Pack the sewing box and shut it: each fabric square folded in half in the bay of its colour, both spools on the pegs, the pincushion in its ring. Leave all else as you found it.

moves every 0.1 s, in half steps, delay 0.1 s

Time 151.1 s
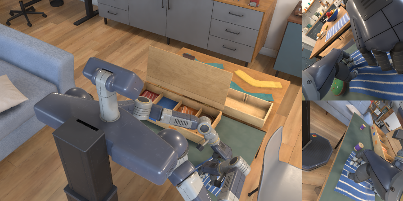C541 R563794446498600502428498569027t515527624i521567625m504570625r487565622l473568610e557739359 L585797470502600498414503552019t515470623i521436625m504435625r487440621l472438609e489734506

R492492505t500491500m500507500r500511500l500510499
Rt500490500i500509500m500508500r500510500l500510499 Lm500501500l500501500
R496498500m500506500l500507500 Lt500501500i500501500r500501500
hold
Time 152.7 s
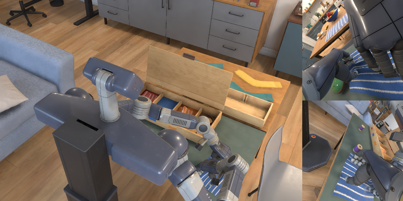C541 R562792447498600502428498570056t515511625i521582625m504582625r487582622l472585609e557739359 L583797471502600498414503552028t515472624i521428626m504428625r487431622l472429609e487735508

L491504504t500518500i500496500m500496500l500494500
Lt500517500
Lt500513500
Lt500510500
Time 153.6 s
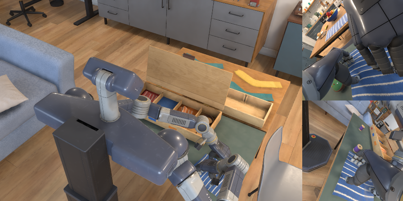C541 R562792447498600502428498570056t515511625i521582625m504582625r487582622l472585609e557739359 L582797471502600498414502552050t515488624i521423626m504423625r487422622l473420609e487735509

L492500503490500485500t501482498i500508499m500505499r500504500l500504500
L497500499490500485500t501487499i500504500m500503500r500503500l500503500
L502500496495500492500t500502501i500497501m500499501r500498500l500498500
L505500492i500495501m500499501
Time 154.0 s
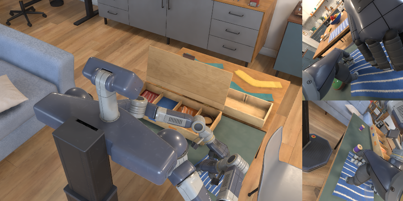C541 R562792447498600502428498569056t515511625i521582625m504582625r487582622l472585609e557739359 L582797472509599494415510551029t516473623i521432625m504427624r487429622l472427609e483738512

L503502493t499505501i500498500r500499500l500499500
L502502496t500499500i500502500r500506500l500505500
L502502496t501493499i500505499m500501500l500506500
Lt501487498i500507499m500503500
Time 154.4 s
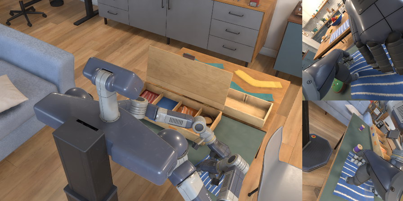C541 R562792447498600502428498570056t515511625i521582625m504582625r487582622l472585609e557739359 L583796471510599494415512551037t515479624i521428625m504426625r487427622l472425609e484738511

Lt501484497i500506499m500503499
Lt499504501i500496501m500501500r500496500l500496500
hold
hold
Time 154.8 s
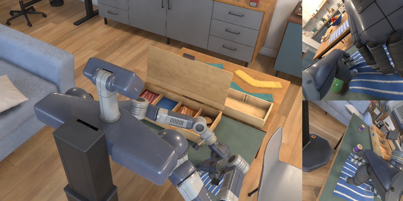C541 R562792447498600502428498570056t515511625i521582625m504582625r487582622l472585609e557739359 L584797470510599493415512551020t516467622i521435624m504429625r487433622l472431609e484738510

Lt500508501
Lt500507501
Lt500507501m500501500
L499502498505500504500t500507501
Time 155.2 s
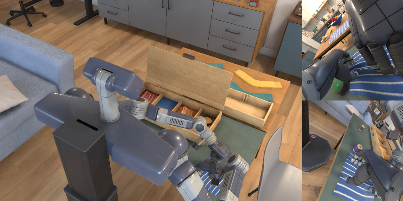C541 R562792447498600502428498570056t515511625i521582625m504582625r487582622l472585609e557739359 L584796470510599493415512551031t515475624i521429626m504429625r487429622l472427609e484738510

L502504496511500514500t500508501m500500501
L502504496511500514500t500510500i500498500m500497500r500498500l500498500
L497502499t500508500i500500499m500499500r501500500l500499500
L491500504t500512500i500495500m500495500r500495500l500494500
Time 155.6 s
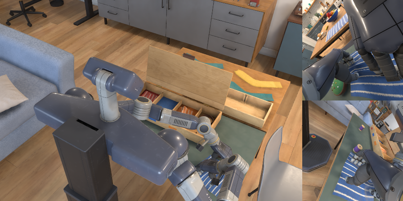C541 R562792447498600502428497570056t515511625i521582625m504582625r487582622l472585609e557739359 L585797470502600500414502552037t515479624i521428626m504428625r487428622l472426609e488735506

L487500506t500508500i500498500m500498500r500498500l500498500
L490500506t500513500i500492500m500493500r500492500l500493500
L491502504t500507500i500498500m500498500r500498500l500498500
L491502504t500512499i500493500m500493500r500493500l501494500
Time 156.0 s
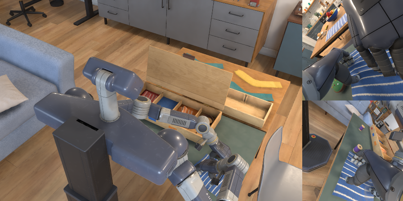C541 R562792447498600502428498569056t515511625i521582625m504582625r487582622l472585609e557739359 L583797471502600500414502552051t515488624i521423625m504423625r487422622l472420609e487735508

L489502505l500495500
Ll500496500
L494502502t500506500
Lt500496501i500504500m500502500r500506500l500507500
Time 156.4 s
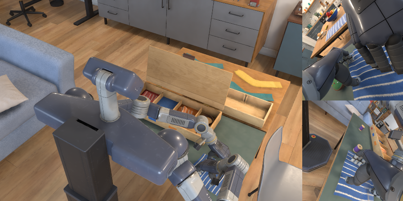C541 R562792447498600502428498570056t515511625i521582625m504582625r487582622l472585609e557739359 L582797472502600500414502552061t515494623i521418625m504418625r487417622l472415609e486735509

Lt501487500i500508499m500505499
Lt501479499i500511499m500506499
Li500509499m500506499r500504499l500504500
Lt500499501i500494501m500497501r500502500l500501500
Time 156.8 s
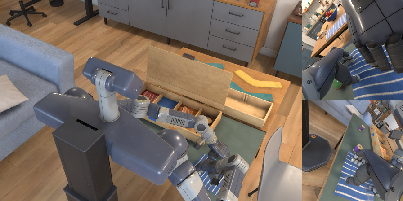C541 R562792447498600502428498569056t515511625i521582625m504582625r487582622l472585609e557739359 L581797472502600500414502552044t515484624i521427624m504423624r487423622l472422609e486735509

Lt500509501i500489501m500493501r500493500l501494500
Lt500512501l501494500
Lt500512500m500497500l500494500
Lt500511500l500497500
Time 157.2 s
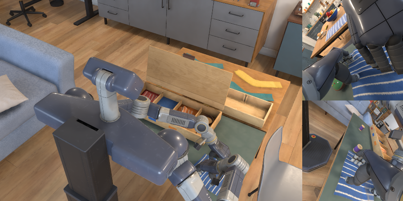C541 R562792447498600502428497570056t515511625i521582625m504582625r487582622l472585609e557739359 L582797471502600500414502552051t515484625i521418625m504417625r487418622l473417610e486735509

Lt500511499
hold
hold
hold
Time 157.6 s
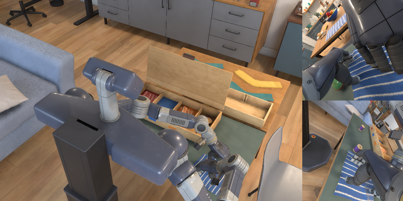C541 R562792447498600502428498570056t515511625i521582625m504582625r487582622l472585609e557739359 L582797472502600500414502552058t515491624i521417625m504417625r487417622l473415610e486735509

L496494500
L496486500499500498500t500498501i500504500m500504500r500504500l500503500
L494482499492498491500t500494501i500505500m500505500r500505500
L492486498488498484500t500487501i500505500m500505500r500505500l500507500
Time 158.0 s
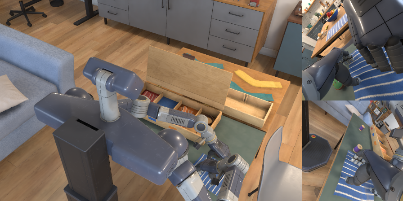C541 R562792447498600502428498570056t515511625i521582625m504582625r487582622l472585609e557739359 L582795472503600499414504552059t515493624i521419625m504419625r487419622l473417610e485735510

L493494500491500487500t500488500i500505500m500505500r500505500l500503500
L497500499t500491500i500505500m500505500r500505500l500503500
L499504498i500505500m500505500r500505500l500503500
L499506498i500502500m500501500l500504500
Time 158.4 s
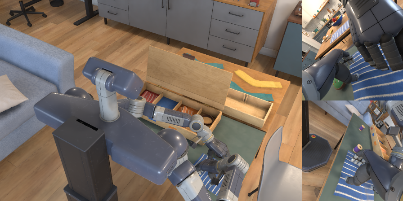C541 R562792447498600502428498569056t515511625i521582625m504582625r487582622l472585609e557739359 L581795472511599494415512551041t515481625i521425625m504425625r487424622l473421610e481739514

Lt501493498i500504499m500503499
L497500499t500499500i500501500m500501500
Lt500501500
hold
Li500499500
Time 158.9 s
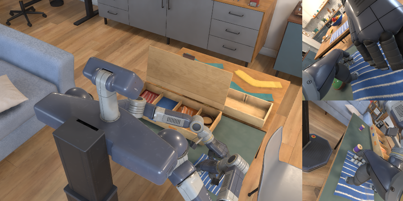C541 R562792447498600502428498570056t515511625i521582625m504582625r487582622l472585609e557739359 L581796471511599494415512551035t515478624i521428625m504428625r487428622l473425610e481739513

hold
L498502501
L497504502
hold
L497502499
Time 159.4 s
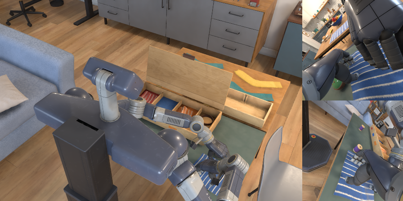C541 R562792447498600502428498570056t515511625i521582625m504582625r487582622l472585609e557739359 L581796472511599494415512551036t515478624i521428625m504428625r487428622l473425610e481739513

L497502499
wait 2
L499502498t500498500i500501500m500501500r500506500l500506500
L501502497t501493499i500504500m500502500
L502502496t501488498i500506499m500503499
L506502494t501485497i500507499m500504499l500502499
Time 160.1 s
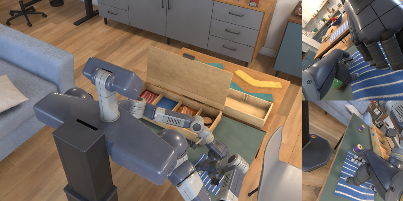C541 R562792447498600502428498570056t515511625i521582625m504582625r487582622l472585609e557739359 L581796472510599494415512551035t515479624i521429625m504429625r487432622l472429610e482739513

L507498493t500491498i500504499r500502500l500503499
L506496494t500492498i500505499m500504499r500503500l500503500
L502496496500498500500l500503500
Lt500495499i500503499m500503500r500502500
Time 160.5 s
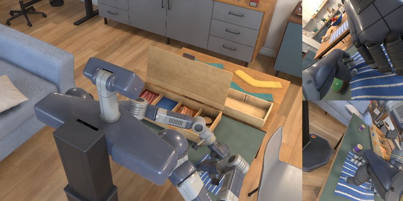C541 R562792447498600502428498570056t515511625i521582625m504582625r487582622l472585609e557739359 L583796470510599494415512551013t516463621i521437624m504434624r487435622l472433609e483739511

Lt499510503i500496501m500499501r500497500l500497500
Li500496502
Ll500497500
Lt500504501
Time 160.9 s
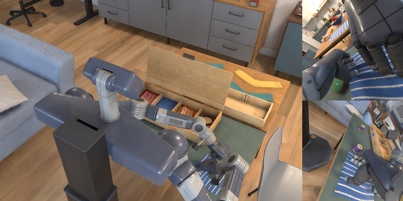C541 R562792447498600502428498570056t515511625i521582625m504582625r487582622l472585609e557739359 L584796470510599494414512550021t515470624i521434625m504434625r487433622l472431609e483739511

hold
Rt500498500i500502500m500502500r500502500l500502500
R497500502 L497492499
R496502505t500496500i500504500m500504500r500504500l500503500 L496486500t500506501i500496500m500496501r500496500l500496500
R494504506l500503500 L495484503502502503500t500509500i500492500m500492501r500492500l500492500
R493506504 L492486505505502508500t500504500i500496500m500497500r500497500l500497500
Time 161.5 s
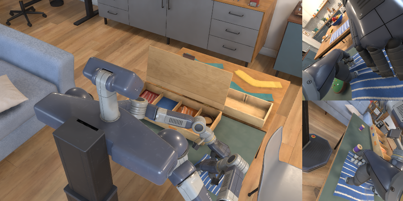C541 R562792448498600502428498569060t515509625i521584625m504584625r487585622l472588609e558739360 L583795470510599494414512550025t515473624i521433626m504433625r487432622l472430609e483738511

R493506504m500501500 L489492505506500510500t500509500i500491500m500491500r500491500l500492500
R495506503 L489498502506500510500t500509500i500491500m500491500r500491500l501493500
R496506500 L493506500m500492500
R496506500 L494510499l500496500
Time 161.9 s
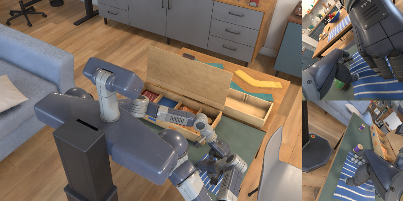C541 R561794449498600502428498569065t515507625i521586625m504586625r487587622l472589609e558740360 L582793472503600498414504551046t515483625i521423626m504422626r487422622l472421609e485735511

R497504499 L497508499
hold
hold
hold
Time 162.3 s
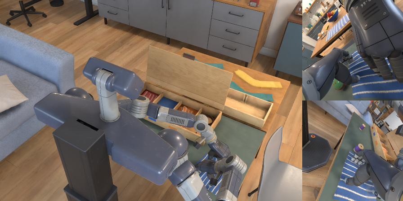C541 R561795449498600502428498569065t515507625i521586625m504586625r487587622l472589609e558741360 L581795471502600498414503551053t515487625i521419626m504419625r487418622l472417609e485736510

R497502499 L496502500501500502500
R497508499499498498500 L496508500
R496510498 L497510499502502499500
R497506499 L497508499
R499504498 L496506500t500499500
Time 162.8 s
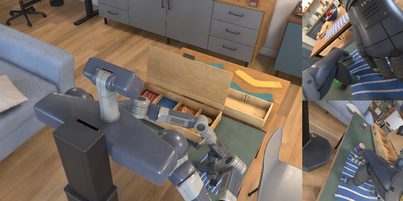C541 R561797448499600501427498569065t515507625i521586625m504586625r487587622l472589609e558741361 L581797472502600499415502552054t515488624i521419626m504419625r487418622l472417609e485736509

hold
hold
hold
hold
L498504501500500500500
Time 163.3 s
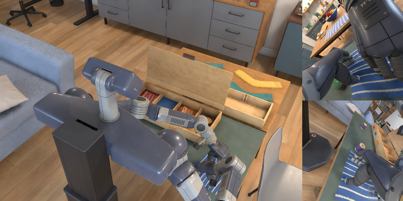C541 R561797448499600501428499569065t515507624i521586625m504587625r487587622l472589609e558741361 L581797472502600499415502552053t515487624i521419626m504419625r487418622l472417609e485736509

Rt501500500
hold
L497504499
Rt501501500r500494500l500494500 Lt500498500i500501500m500501500r500506500l500506500
R498502501t501507500i500497500m500498500 L499504498t500492500i500504500m500502500
R497502502t501513500i500494500m500496500 L501504497t501488499i500506500m500503500
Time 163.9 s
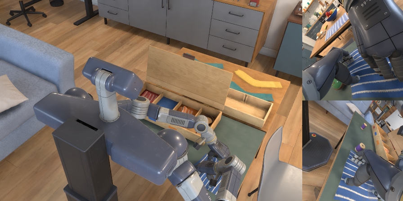C541 R561797448499600501428499569065t515507624i521586625m504587625r487587622l472589609e558741361 L581797472502600500415502552053t515488624i521419626m504419625r487418622l472417609e486736509

Rt501516499i500492500m500495499 L502504496t500499500m500505500r500503500l500502500
R497502502t501516499i500493500m500495500r500498500l500498500 L502504496t500501500i500505500m500505500r500506500l500505500
R495504503t501516498i500494499m500495499r500496500l500496500 L502502496i500506500m500505500
R495502503t501515498i500494499m500494500r500494500l500494500 L501502497i500506500m500505500r500506500l500505500
